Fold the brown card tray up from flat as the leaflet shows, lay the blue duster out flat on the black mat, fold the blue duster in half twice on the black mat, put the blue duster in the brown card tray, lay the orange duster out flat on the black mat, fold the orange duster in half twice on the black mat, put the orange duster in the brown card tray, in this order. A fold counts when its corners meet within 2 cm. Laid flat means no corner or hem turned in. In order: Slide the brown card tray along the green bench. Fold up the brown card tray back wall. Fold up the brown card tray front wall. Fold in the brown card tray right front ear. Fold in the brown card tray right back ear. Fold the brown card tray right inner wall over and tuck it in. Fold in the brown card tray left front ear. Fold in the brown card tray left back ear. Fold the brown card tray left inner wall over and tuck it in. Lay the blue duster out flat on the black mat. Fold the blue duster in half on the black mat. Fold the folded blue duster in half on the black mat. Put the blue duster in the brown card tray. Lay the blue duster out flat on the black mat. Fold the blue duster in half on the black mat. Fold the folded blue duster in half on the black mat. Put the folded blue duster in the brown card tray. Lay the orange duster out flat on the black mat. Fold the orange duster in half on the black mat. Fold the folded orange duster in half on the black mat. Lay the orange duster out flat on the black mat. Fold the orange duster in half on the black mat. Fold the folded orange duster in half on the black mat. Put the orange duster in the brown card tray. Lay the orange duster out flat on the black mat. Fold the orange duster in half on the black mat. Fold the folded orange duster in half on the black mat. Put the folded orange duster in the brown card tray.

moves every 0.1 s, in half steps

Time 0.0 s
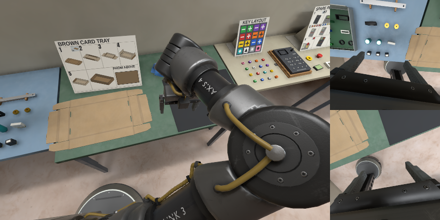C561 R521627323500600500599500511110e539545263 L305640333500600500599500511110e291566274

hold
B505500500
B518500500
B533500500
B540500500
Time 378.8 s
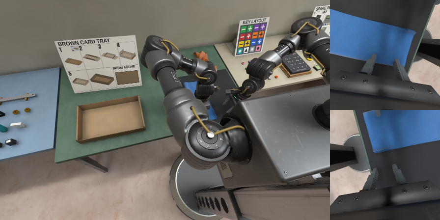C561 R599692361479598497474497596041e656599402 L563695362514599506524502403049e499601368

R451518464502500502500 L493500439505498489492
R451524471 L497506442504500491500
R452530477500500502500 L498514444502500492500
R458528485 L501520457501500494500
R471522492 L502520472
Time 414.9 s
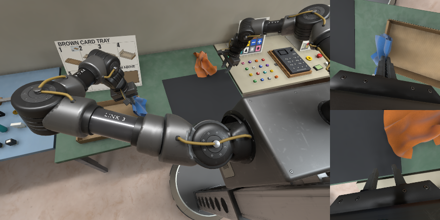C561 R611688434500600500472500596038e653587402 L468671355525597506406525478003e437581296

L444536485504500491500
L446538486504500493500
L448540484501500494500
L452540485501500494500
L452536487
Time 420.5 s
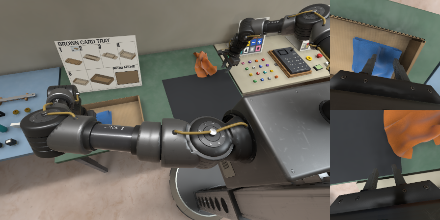C561 R611688434500600500472500596038e653587402 L413697332501600500403501477046e436594287

L506526483
L502524492
L500520498
R500500500 L500518498
L500516500
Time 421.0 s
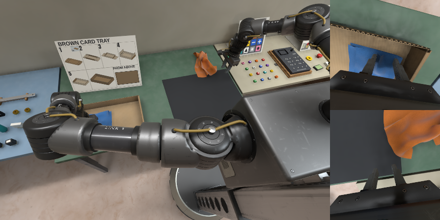C561 R611688434500600500472500596038e653587402 L414703330501600500403501477046e436596287

L500514500
L502512500
L502512500500500498505
L502512500
L506510499498500498510
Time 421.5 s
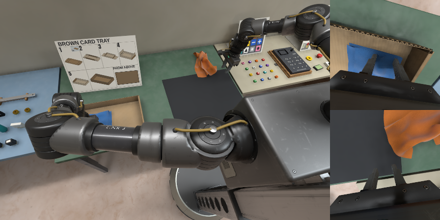C561 R611688434500600500472500596038e653587402 L414704330500600500403500477046e436596287

L508510500
L508510502501502496515
L510510502501502496500
hold
L502510498
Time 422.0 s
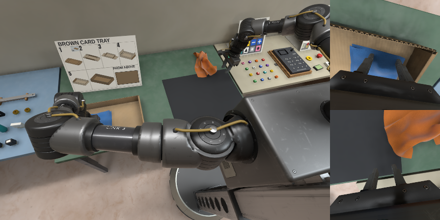C561 R611688434500600500472500596038e653587402 L416704331500600500403500477061e436596287

hold
hold
hold
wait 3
L504508501500500498506
L508508502500500498513
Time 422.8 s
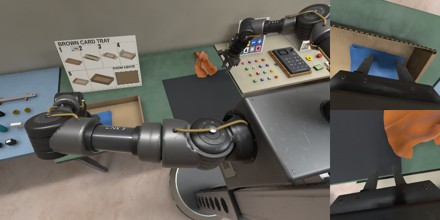C561 R611688434500600500472500596038e653587402 L416704331500600500403500477061e436596287

L510508502
L508508500501500496508
L508508500
L508508500498500498508
L510508500
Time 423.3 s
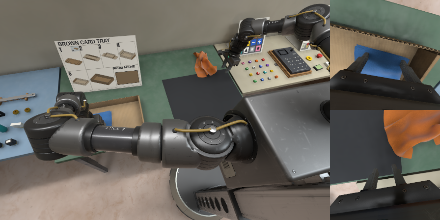C561 R611688434500600500472500596038e653587402 L418704331500600500403500477089e436596287

L510508500500500498508
L512506501501500496500
L510506500501500496508
L510508500
L508508500500500498504
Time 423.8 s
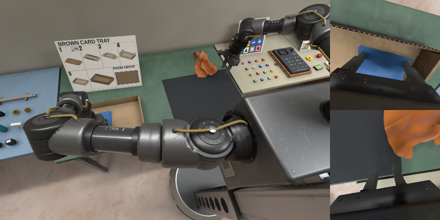C561 R611688434500600500472500596038e653587402 L420704332499600500403499477105e436596286

L508508500
L508508500
L506506499
L504506499499500496500
hold
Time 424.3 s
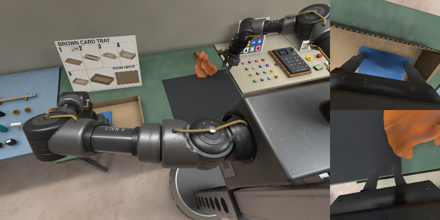C561 R611688434500600500472500596038e653587402 L421704332499600500403499477109e436596286

hold
hold
L502500498
L504490499
L504474501
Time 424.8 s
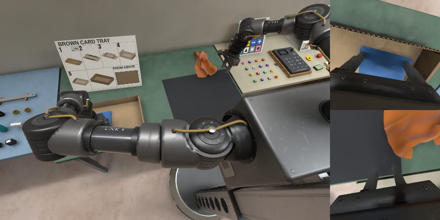C561 R611688434500600500472500596038e653587402 L422703332500600500403500477109e436596286

L505458503500500498490
L510444512500500498490
L512438521500500500466
L516434530
L515438532
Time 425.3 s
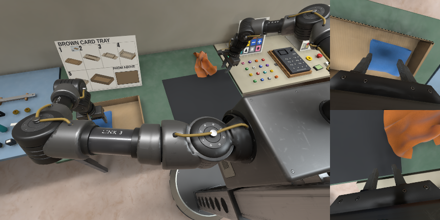C561 R611688434500600500472500596038e653587402 L424688336500600500403500477069e436592283

L512460521
hold
hold
hold
hold
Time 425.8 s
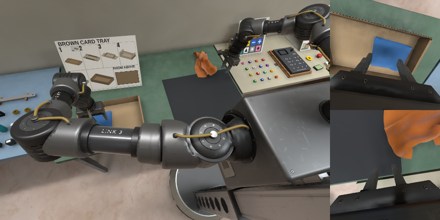C561 R611688434500600500472500596038e653587402 L425685338500600500403500477069e436591284

hold
B504500498
B517500493
B532500487
B540499484
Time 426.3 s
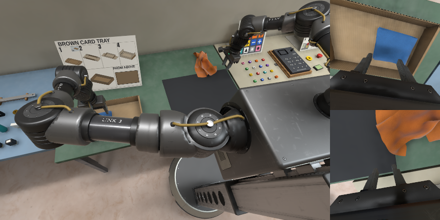C561 R613687441500600500474500597038e654587408 L425684350500600500402500480069e435591294

B539499484
B529500489
hold
hold
hold
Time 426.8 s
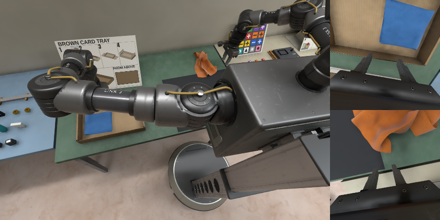C561 R615689452500600499477501597038e657586418 L425685366501600499402500483069e433590310

hold
hold
hold
hold
hold
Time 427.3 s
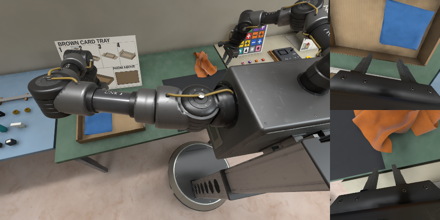C561 R615689452500600499477501597038e656587418 L425685367501600499402500483069e433591311

hold
hold
hold
R499504504500494500500 L522496504500494500497
R498500502500488500500 L547488500500486500490
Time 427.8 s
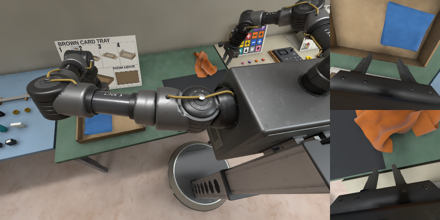C561 R615689451500600500475500597038e656587417 L428684366500600500402500480069e433590311

R498498500500480500500 L579480499500474500500
R498498500500476500503 L601476501500468500489
R496502501500474500500 L612480509500464500500
R493504503500472502500 L613484515498464500495
R495502503500472502496 L612490521498464500500
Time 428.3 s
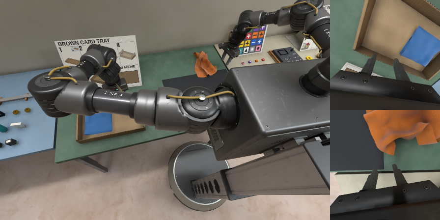C561 R614689451500600500457500590041e654586417 L450680367500600500410500456048e433590313

R495500503500472500500 L614492523500462500497
R495500503502472500500 L613494525500462498500
R496500501502472500500 L613496529500462498497
R498500502500472500500e504514501 L610502533498464498500e533476607
R495500503500472500500 L610504535500464500497
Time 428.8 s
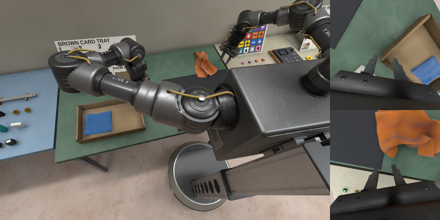C561 R613689452499600500434500576037e653586417 L480679374500600500430500428039e438590334

R497502504500472502500 L605502538500464500500
R496502501500472502503 L607504538500464500500
R494500501500472500500 L604506542500466498500
R494502501500472500500e496510499 L604508546500468498496e575488606
R493502503500472500495 L603510550500468498500
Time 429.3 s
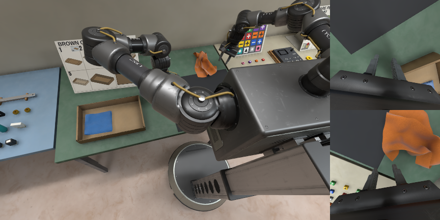C561 R612689453499600500419499559040e652587417 L504681383500600500452500412035e453589360

R498504502500472500500 L603510552500470500500
R498500502502472500500 L602512554500472500500
R494500501502472500500 L598512557502474500500
R494500501500472500500 L597512563502476498500e594510567
R494502501500472500500e498510500 L593512562502478498497
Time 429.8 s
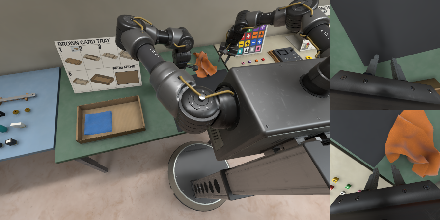C561 R610690453499600500407499536035e650587417 L531684399500600500475500403035e476591381

R495502503500472502500 L592514566502480498500
R496506501500472502500 L592516568502480500500
R495500503500472500500 L592514570502482500500e603510542
R494506501500472500500 L590520568502482500500
R492506501502474500500e492508499 L586522567502482498500
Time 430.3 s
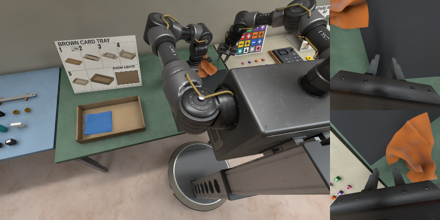C561 R609690454498600499401498515035e649588417 L551687414500600501490501400032e501594392

R492510501500474500503 L586526569502484498500
R490516500500472500500 L582532569504486501500
R488528498500472500500e488528498 L578542566502488500500
R486530498502482500496 L560542555
R487532496 L540536539
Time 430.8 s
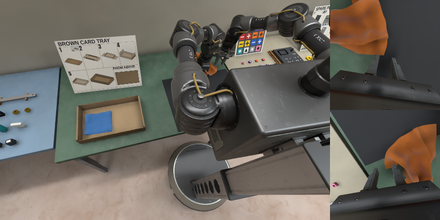C561 R606696454498600499400498493036e646594417 L572697431500600501502501400032e527602395

R490518498 L517520521
L503510507
L498502502502500500500
hold
hold
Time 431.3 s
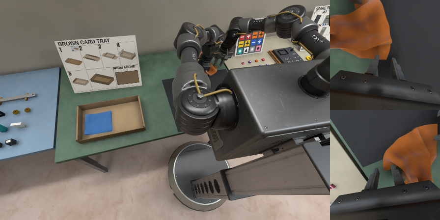C561 R606698453498600500400498493034e644595417 L573699433500600502502502400032e532604394

hold
hold
hold
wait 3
R500498498
hold
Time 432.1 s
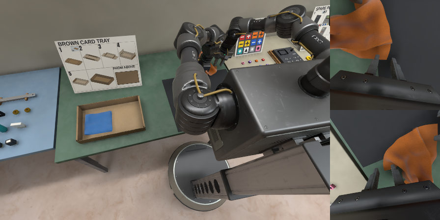C561 R606698453498600500400498493034e645595417 L573699433500600502502502400032e532604394

hold
hold
R500512500 L500508500
R498522500500502500500 L502518500500500500503
R496530499500504500500 L504524501500502500500
R496528501500504500500 L504522501
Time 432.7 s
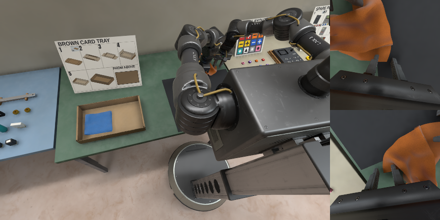C561 R605702453498600500400498494034e643598416 L574702433500600502501502400035e534606394

R496524501 L502520498500502500495
R496520499500502500500 L502514500
R496514499500502500500 L500510500
R498508500500502500493 L500506500500500500494
L500504502
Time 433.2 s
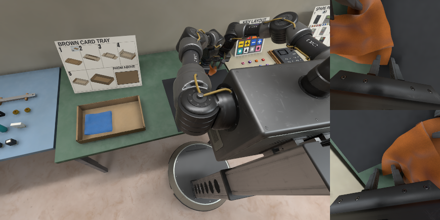C561 R604705453498600500400498496030e641602416 L574705433500600502501502400025e535608393

R498506500500500500488 L499504506502500500495
L501504506
R500506500500500502494 L501504506500500500494
L501504508500500500500
R498506500498500500493 L499504508500500500494
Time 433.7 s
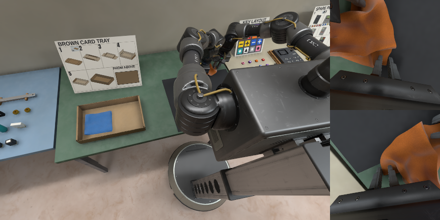C561 R604705453497600500400497496018e642602416 L574705435500600503501503400016e536608393

R498506502498500500500 L499504508
R496508499500500500495 L497504506500500500497
R498508500 L497504506
R498508500500500502500 L499504506500500500495
L501504508
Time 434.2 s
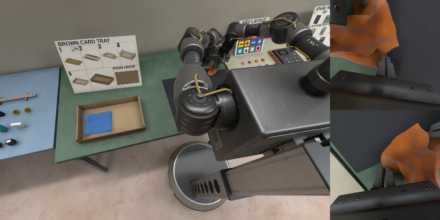C561 R604705454497600500400497496006e642602416 L574704436500600504501504400002e537608393

R498506500499500504495 L501504508502500500500
hold
hold
hold
R500500500498500500509
R500494500498498500520
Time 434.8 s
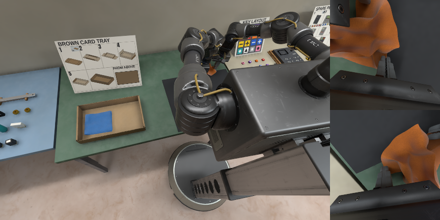C561 R603705454495600500400495496000e643602416 L574704437500600505501505400002e537608393

R496486501500496498500
R491482503501492496523
R489484504501490494500
R489490504501490494500
hold
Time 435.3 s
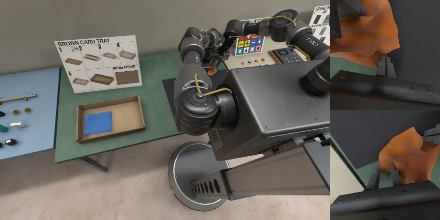C561 R602702454498600500400498490029e639599415 L574704437500600505501505400002e537608393

R496498499500498498500
hold
R500500500
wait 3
R502502500
hold
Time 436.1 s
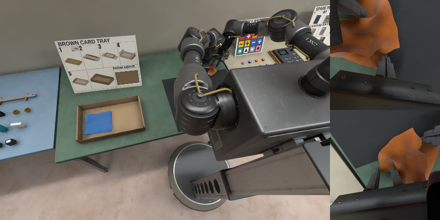C561 R601702454499600500401499489029e638599415 L574704437500600505501505400002e537608393

hold
hold
R502508500498502500505
R504516501500502500504
R506522501500504500500
R506518503
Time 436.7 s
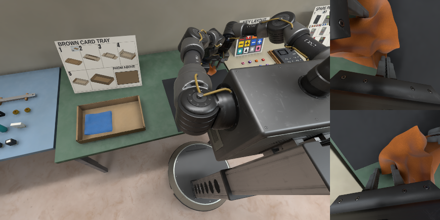C561 R602705454499600500400499491033e638601415 L574704437500600505501505400002e537608393

R504516501500504500500
R502512500500502500496
R500512500
R500512500498500500495
hold
